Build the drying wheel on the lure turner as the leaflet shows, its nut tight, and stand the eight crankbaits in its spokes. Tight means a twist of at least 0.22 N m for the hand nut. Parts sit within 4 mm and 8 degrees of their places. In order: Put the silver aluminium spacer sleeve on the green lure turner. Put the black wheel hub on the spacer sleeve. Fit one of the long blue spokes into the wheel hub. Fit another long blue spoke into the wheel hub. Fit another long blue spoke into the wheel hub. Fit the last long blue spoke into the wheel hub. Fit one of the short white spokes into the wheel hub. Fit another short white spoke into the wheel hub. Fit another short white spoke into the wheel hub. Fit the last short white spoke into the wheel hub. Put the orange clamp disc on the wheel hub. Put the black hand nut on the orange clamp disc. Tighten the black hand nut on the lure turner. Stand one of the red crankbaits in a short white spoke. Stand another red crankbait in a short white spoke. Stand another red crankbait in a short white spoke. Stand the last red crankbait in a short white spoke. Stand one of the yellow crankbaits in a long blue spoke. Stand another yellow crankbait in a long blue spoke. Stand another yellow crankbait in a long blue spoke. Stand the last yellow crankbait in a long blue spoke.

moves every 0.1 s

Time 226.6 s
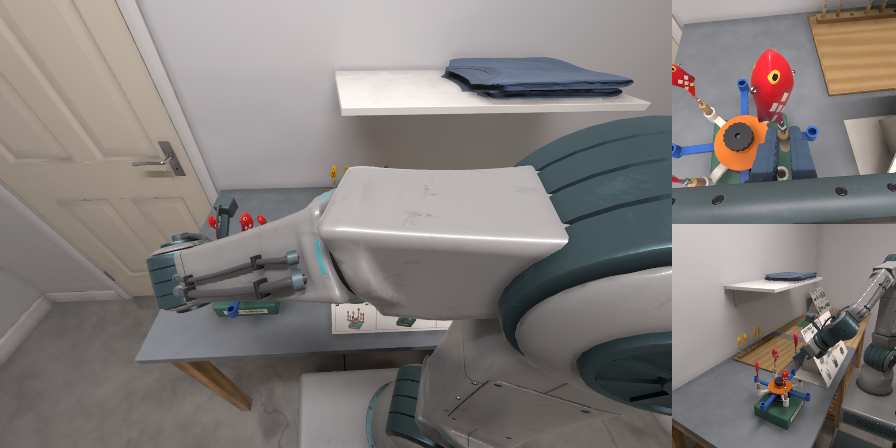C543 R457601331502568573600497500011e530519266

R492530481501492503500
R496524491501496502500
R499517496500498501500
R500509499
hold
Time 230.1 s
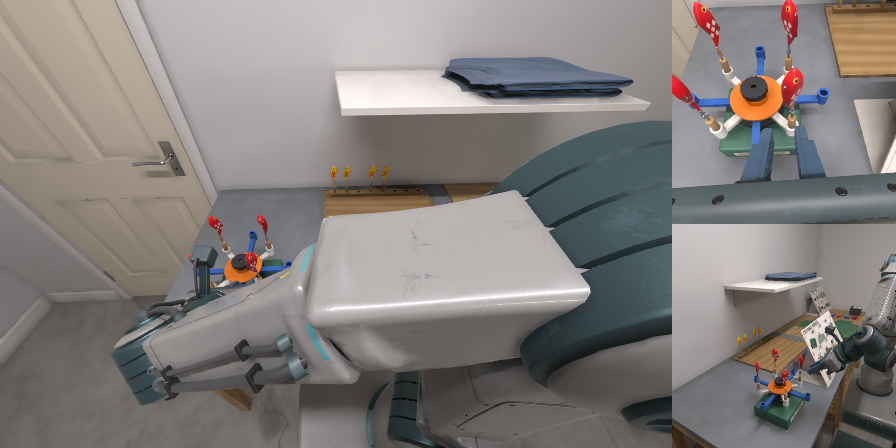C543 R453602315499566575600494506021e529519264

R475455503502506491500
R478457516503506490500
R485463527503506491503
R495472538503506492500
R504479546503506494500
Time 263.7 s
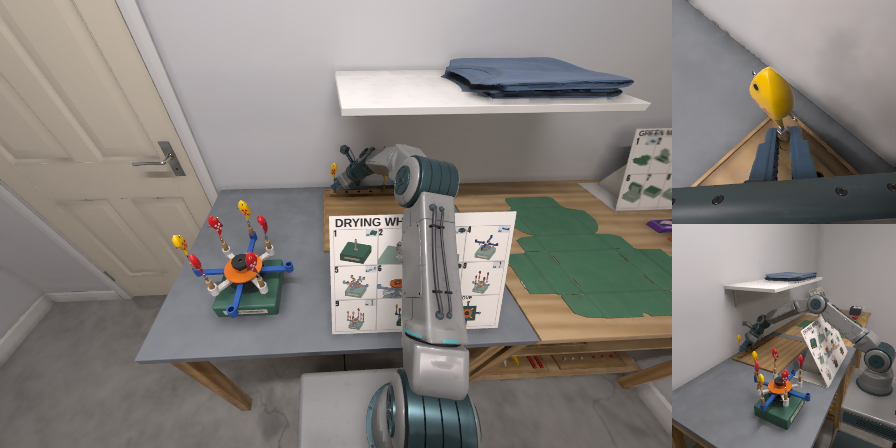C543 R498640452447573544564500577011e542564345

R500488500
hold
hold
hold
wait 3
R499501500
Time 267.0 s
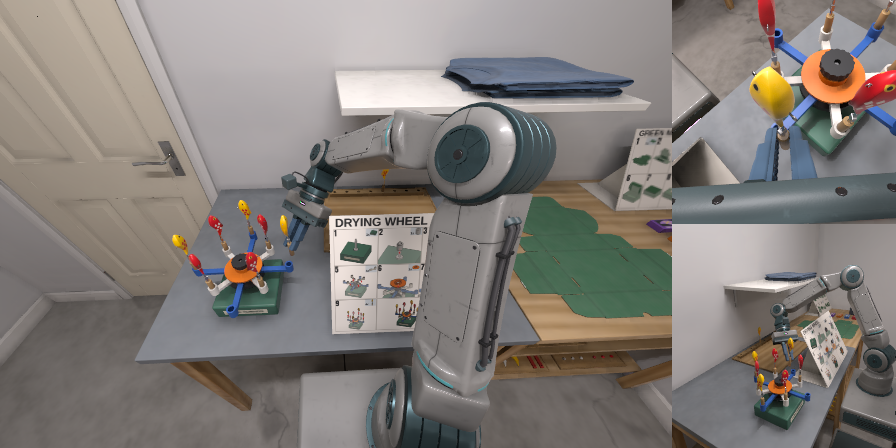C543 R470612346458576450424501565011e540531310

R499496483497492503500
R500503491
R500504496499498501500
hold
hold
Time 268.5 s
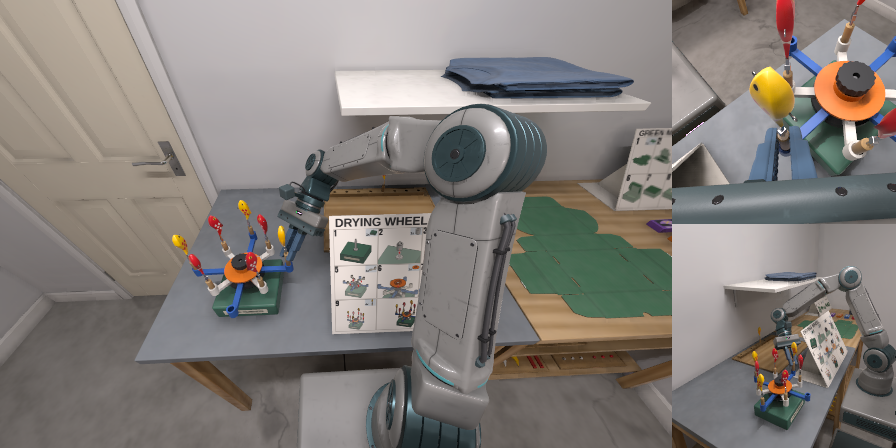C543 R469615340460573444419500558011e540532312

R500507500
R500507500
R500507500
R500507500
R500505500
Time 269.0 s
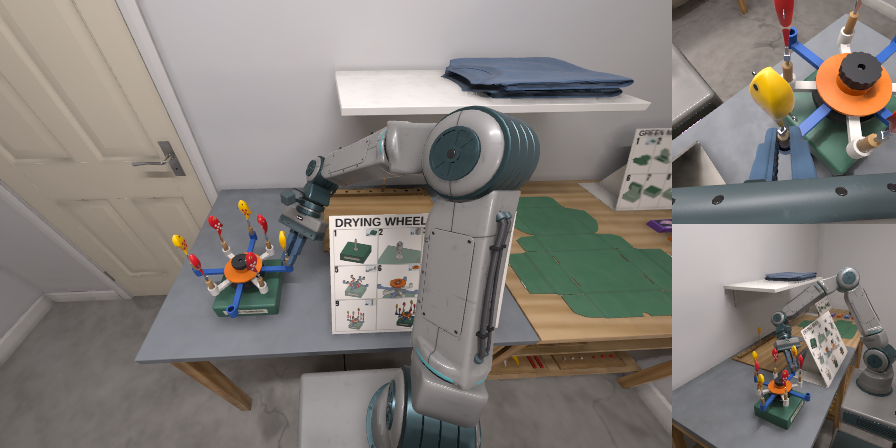C543 R469619340460573444419500558011e540533314

hold
R500502500
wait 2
R500502500500500499514
R500502500500500499510
hold
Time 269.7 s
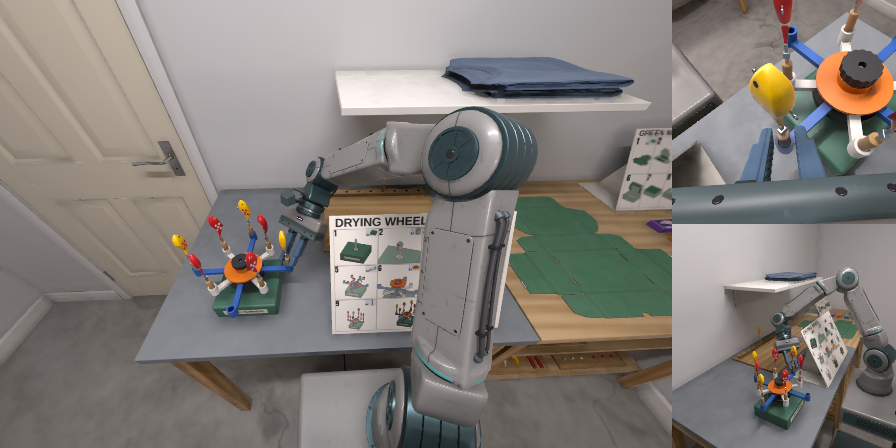C543 R469620340460573444419501558021e540533314

hold
R502497502
R505492507
R509487512
R511484515
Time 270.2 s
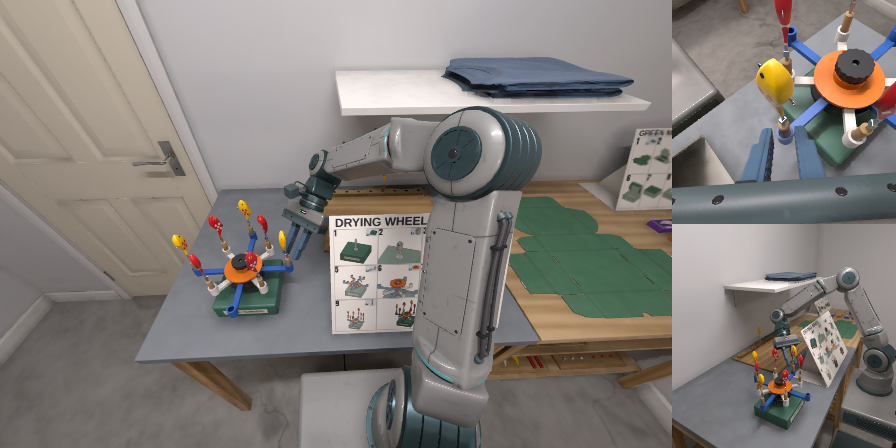C543 R471616344460573444419500558021e541533314

R512488517500502498500
R513497518500506496500
R515508520501510492500
R518517523502514488500
R520523527503519486500
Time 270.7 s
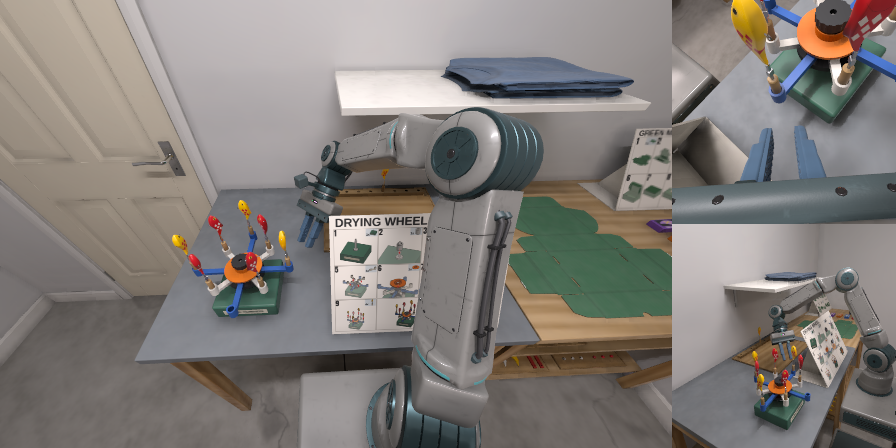C543 R478617354462578451428508569021e542534315

R523527530504523486500
R526527532505524486500
R526526533506525486500
R526524534506526488503
R527522534507526490500
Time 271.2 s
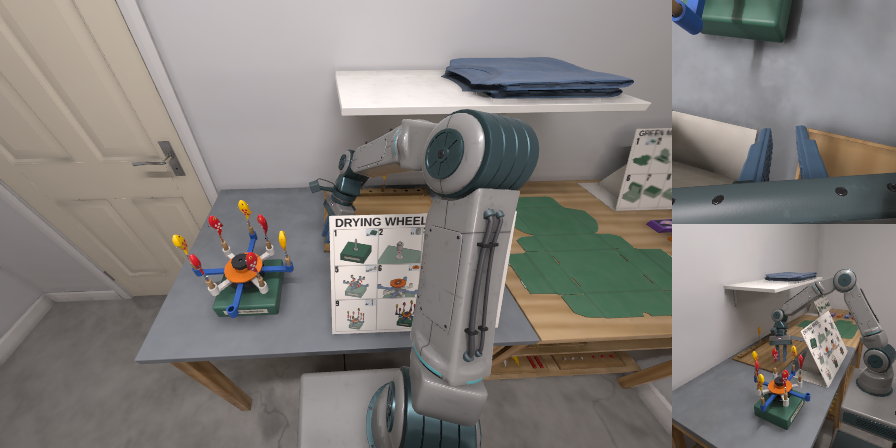C543 R493633373466591477474514596024e541534316

R529520534507527491500
R529518535507527492500
R529515536508527494500
R530513537508527496500
R531510537508528498500
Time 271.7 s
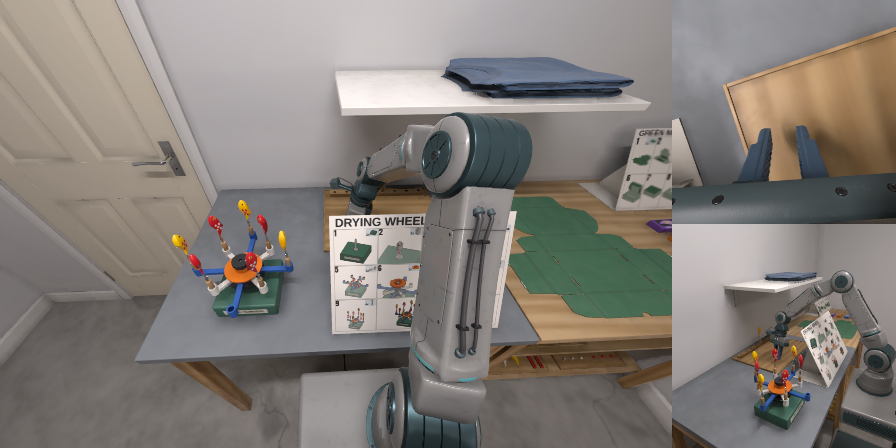C543 R509641392473596505526502597024e541535318

R531507538509528499500
R531503538509528500500
R531501539509527502500
R532498540509527503500
R533495541509527504500
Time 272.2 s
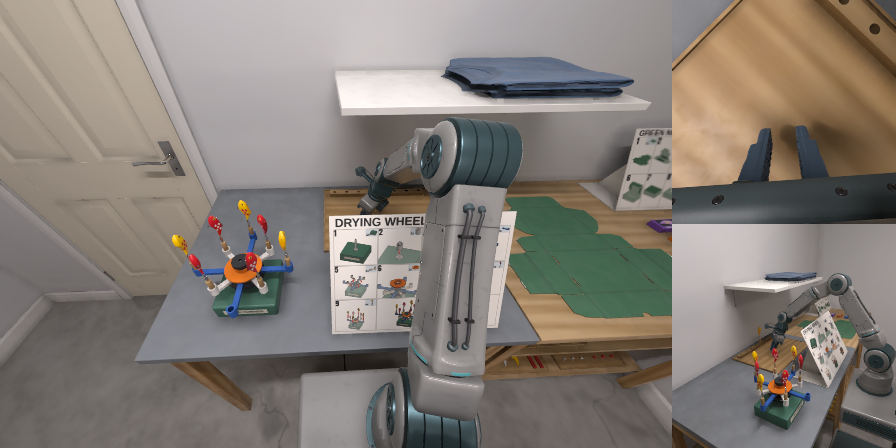C543 R527642413480592533570490570024e542538321

R532492542510527506500
R532490543510526508500
R532487543510525509500
R530486542509523509500
R525487539508520508500
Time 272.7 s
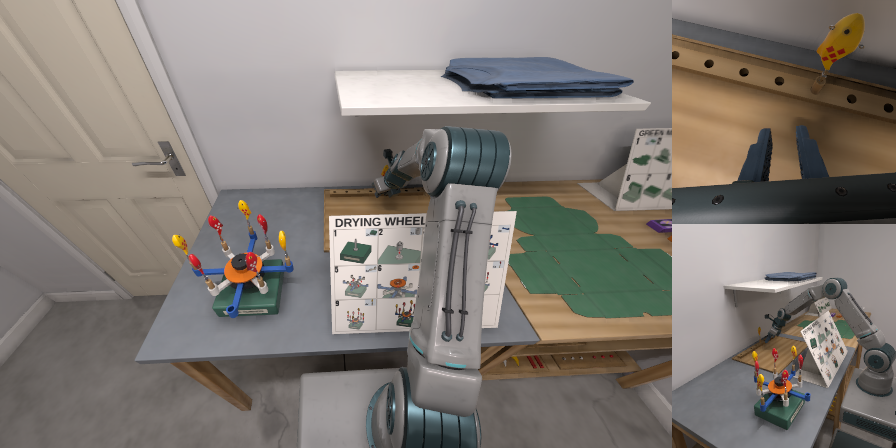C543 R542637434487584553594493533024e545543327

R519491535506516508500
R513495528504512506500
R508501519503507503500
R502503511502503501500
R500502504
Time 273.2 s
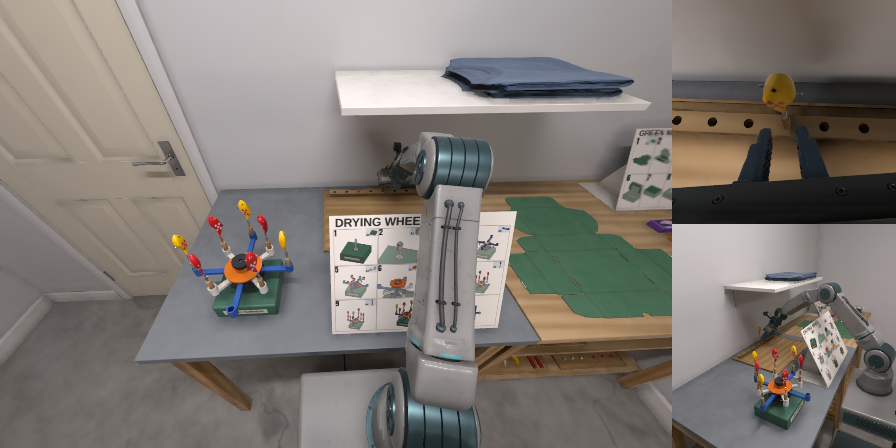C543 R549636447491579561599500514024e545549333

hold
R500500499
hold
R500503502
R500507506
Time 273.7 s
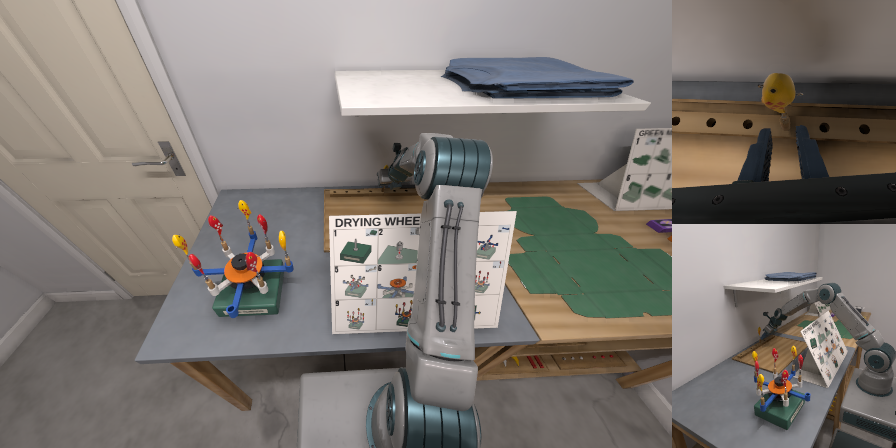C543 R549636448491579561599500514024e545550334

R500512510
R499515512
R499514511
R499511508
R499506504
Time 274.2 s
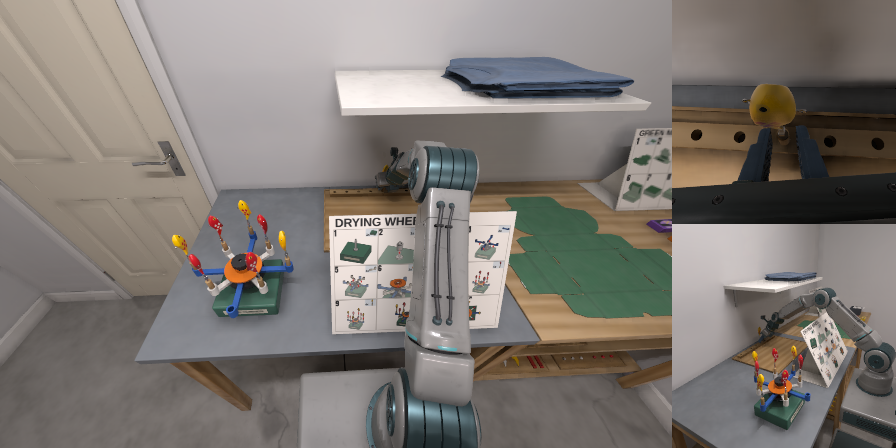C543 R548643453491579561599500514024e545556339

hold
hold
R500499500500500500483
hold
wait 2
R500499500
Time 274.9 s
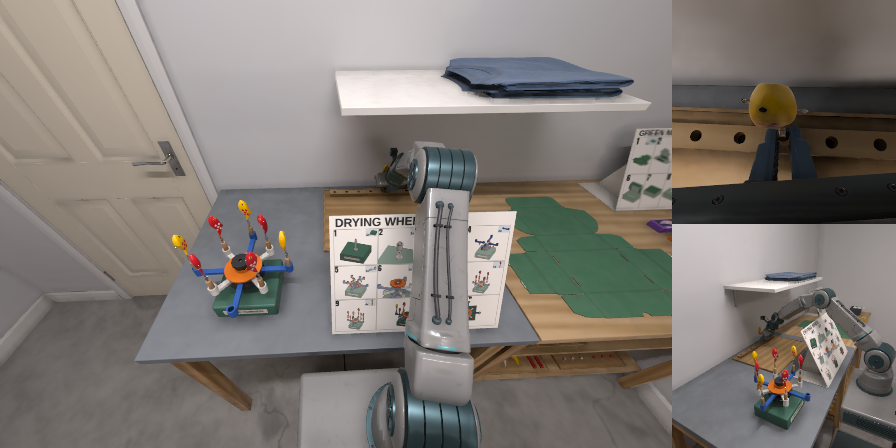C543 R548643453491579561599500514011e545556340

R500494500
R500489500
R500484500
R501483500
R501489500
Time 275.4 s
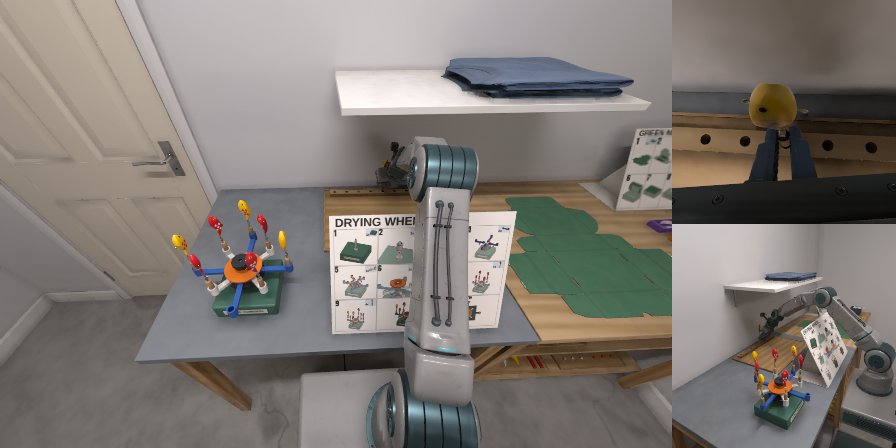C543 R548637453491579561599500514011e544554338

hold
R500500500
hold
R499499499
R496495497
R491491492501499500500
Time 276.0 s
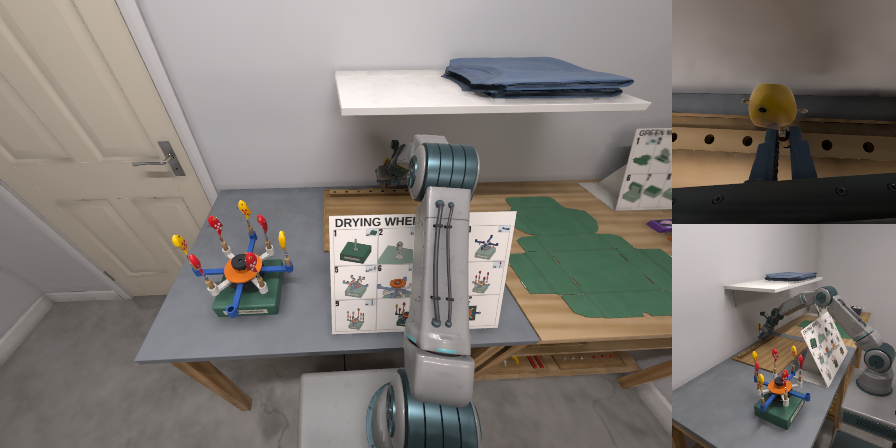C543 R548636453491579561599500514011e544553337

R481488484502498499500
R471487478502498499500
R461485471502498499500
R455484467503498499500
R453482465502498499500
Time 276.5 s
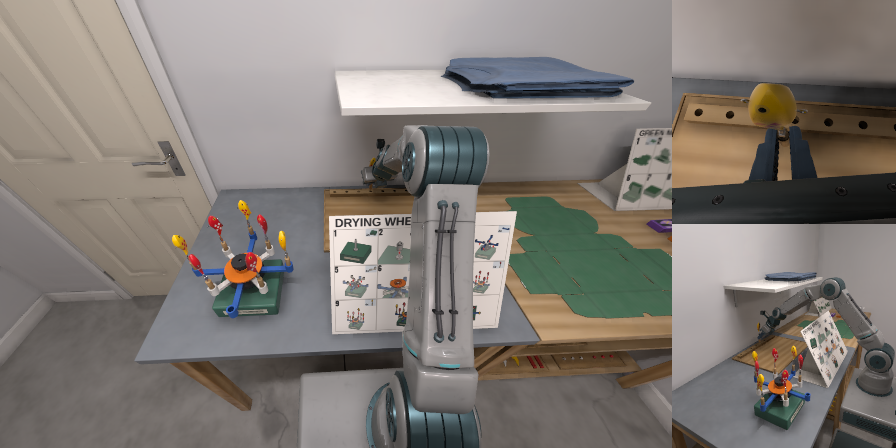C543 R531628440490576565598498518011e536541325

R452481464501499499500
R452479464501500499500
R452478464501500499500
R453478465
R454477465
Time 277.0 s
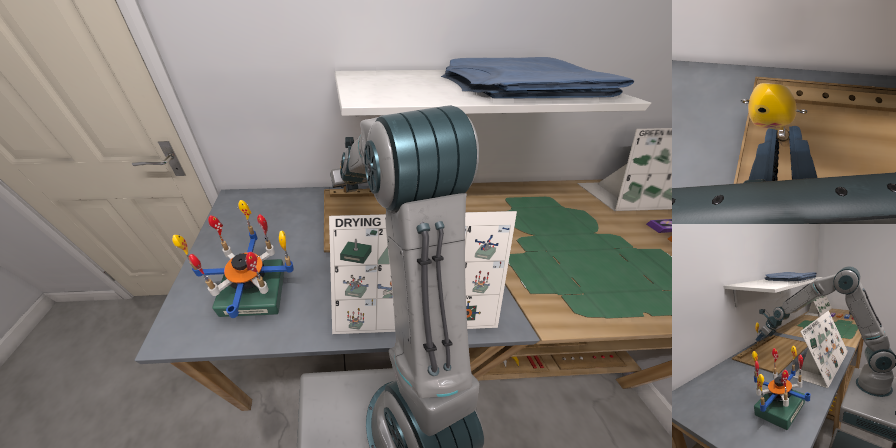C543 R508618423491574566598496519011e519530306

R455476465
R456475465500501500500
R456475464499502500500e478494461
R455474463
R455474462499501500500
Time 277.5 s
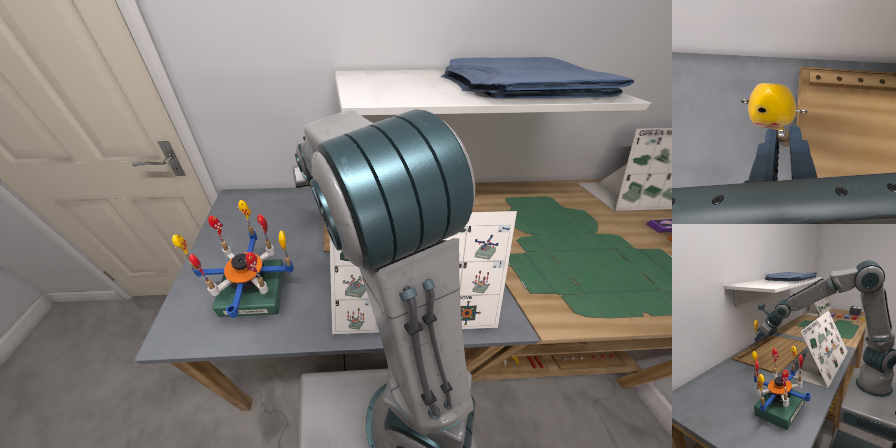C543 R482604402492575565599496517011e508525285

R458473461499502500500
R459473460499502501500
R459473458498502501500
R461473457498502501500
R462474455498502500500
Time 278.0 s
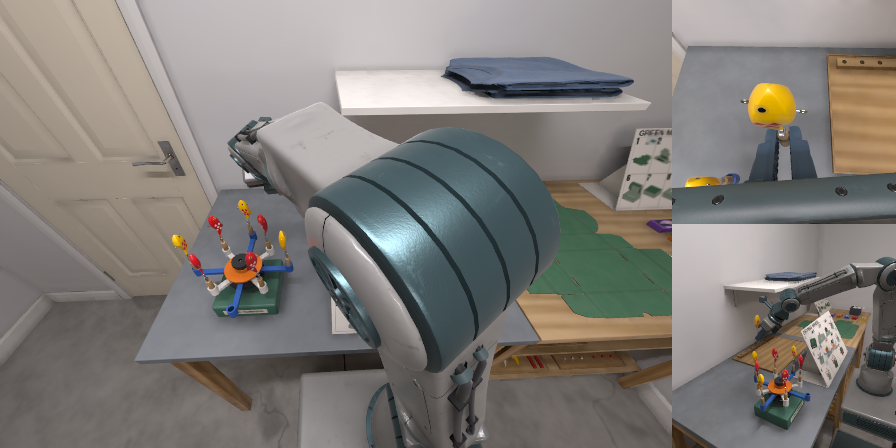C543 R460589380494577564599497513011e510523271

R465475452498502500500
R467477450498502501500
R470480448498501501500
R473483445498501501500
R477490441498500501500
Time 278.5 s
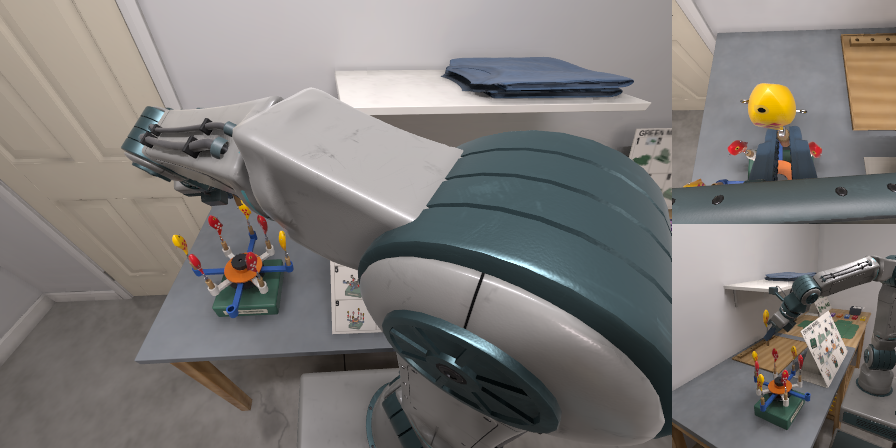C543 R445578356495578562599499510011e517521266

R483497439498499501500
R490508440
R495519443499498500500
R500531448499497500500
R504541456499497500500
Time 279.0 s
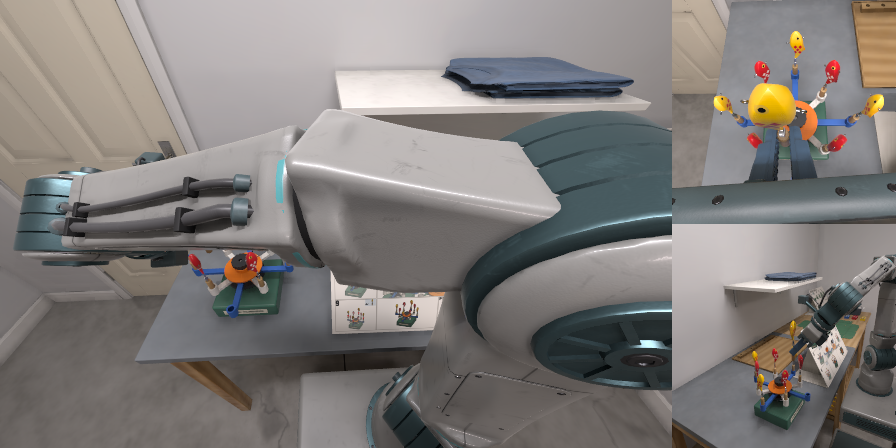C543 R438584323492579561599500512011e527520269

R506547467500498500500
R505548476500498500500
R504543485
R503536492
R501527497500499500500
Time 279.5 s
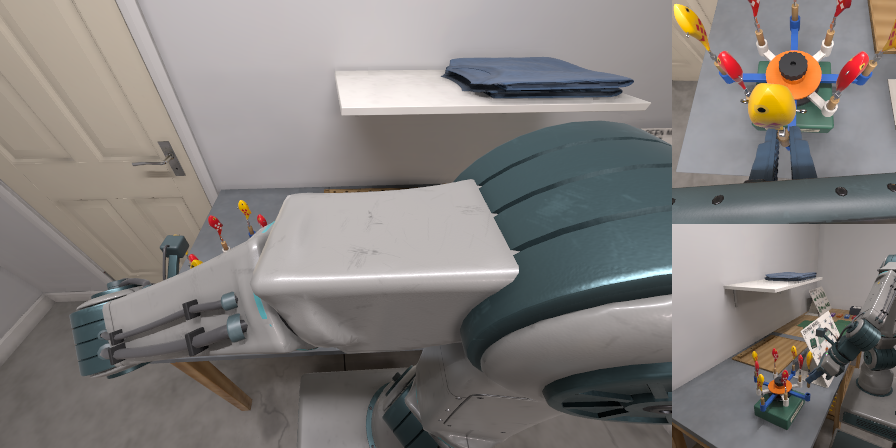C543 R441607311491579561599500515011e523520265

R500518499e491501490
R501508500e496500493
hold
hold
R500500500
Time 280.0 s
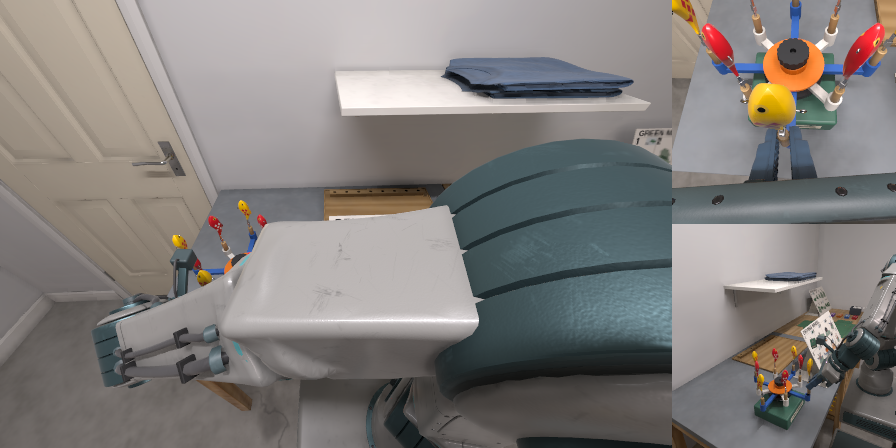C543 R441612311490579561599500516011e521520262

R500500500
R502501503
R504502505
R503503505
R502505503
R501505501
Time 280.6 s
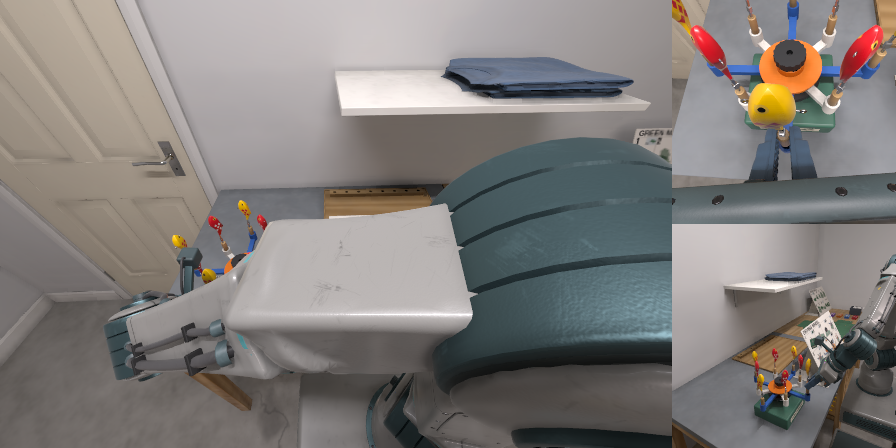C543 R442614313490579561599500516011e520520262

R501505500
R500505500
R500505500
R500505500
R500507501
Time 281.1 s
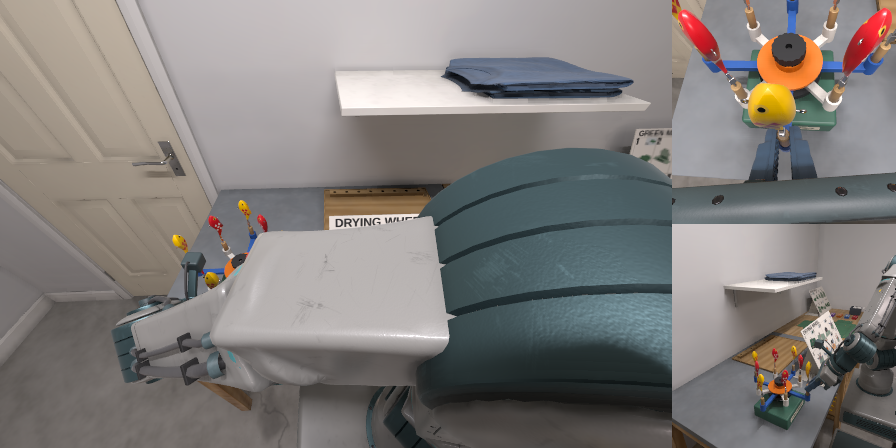C543 R442617313490579561599500516011e519521261

R500508500
R500508500
R500507501
R500505501
R500503501
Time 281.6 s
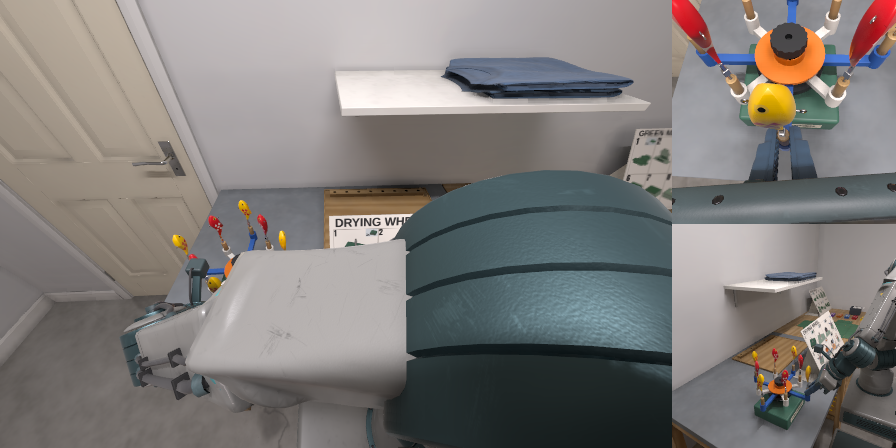C543 R442620313491579561599500516011e516521258

hold
hold
R500502501500500499515
R500502501500500499510
hold
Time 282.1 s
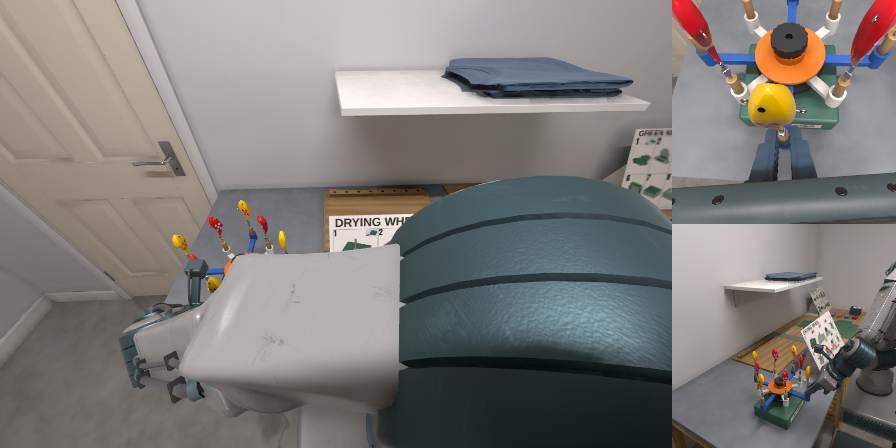C543 R442620313491578561599499516011e515521258

hold
hold
R501500500
R501497497
R501494493
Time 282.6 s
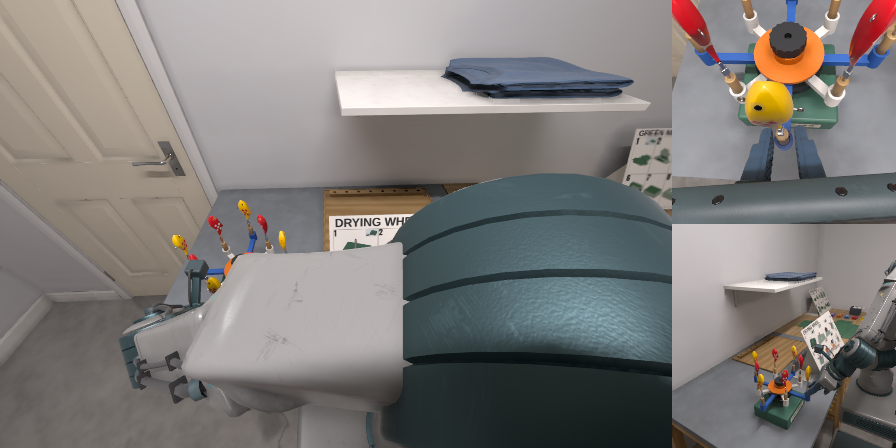C543 R443620312491579561599499515021e515521258

R502490488
R503485483
R502485481
R498488481500501499500
R491493480501502498500
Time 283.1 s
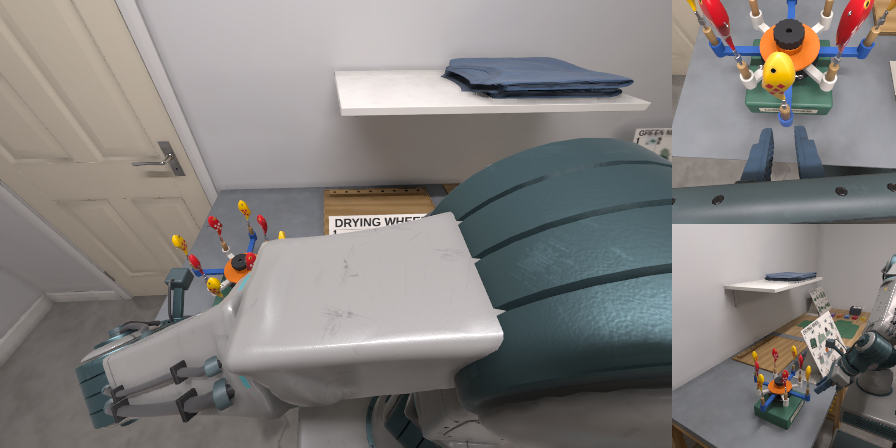C543 R442613303492579561599498515021e521520262

R483497476502503497500
R479498473502503497500
R482495474500501499500
R487491476499499502540
R492487477498497504540
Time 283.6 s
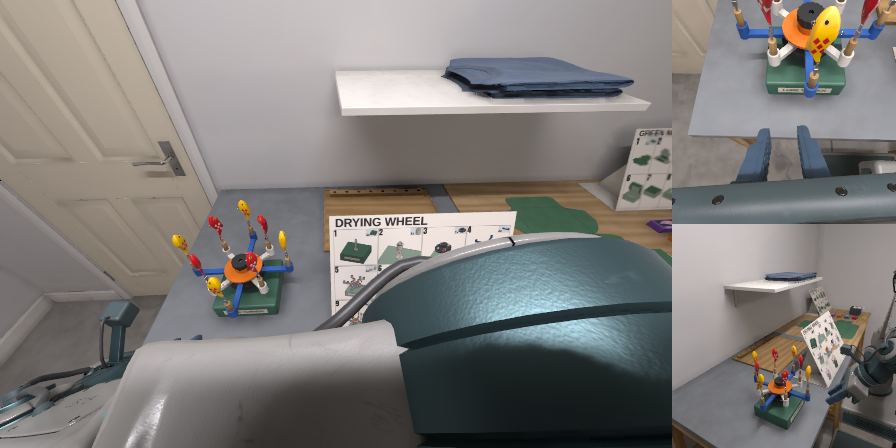C543 R433610289494578562599497513042e514522252

R494487479498497503540
R496491485499498501513
R497496490
hold
hold
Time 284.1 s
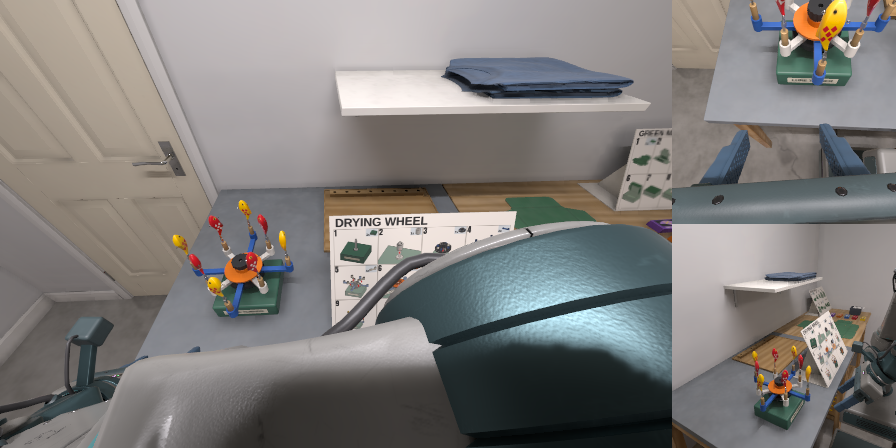C543 R432607284491579561599499516070e516522253

R500500501
hold
hold
hold
hold
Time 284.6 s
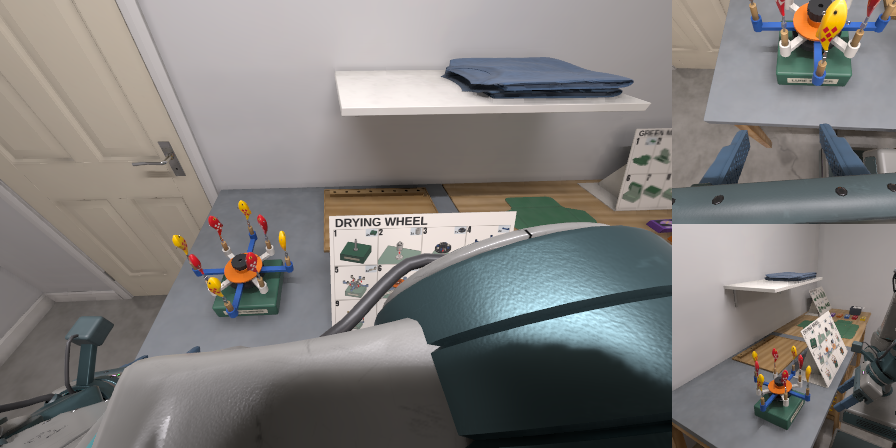C543 R432607284491579561599499516070e515522253

hold
hold
hold
hold
hold
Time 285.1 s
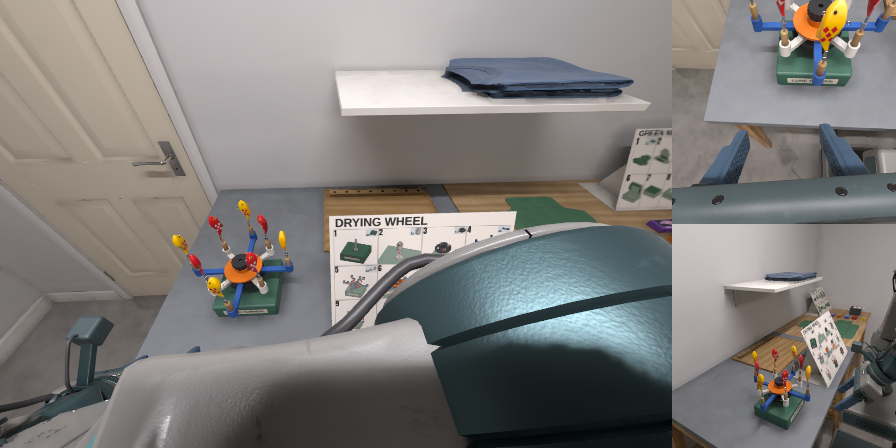C543 R432607284491579561599499516070e515522253

done
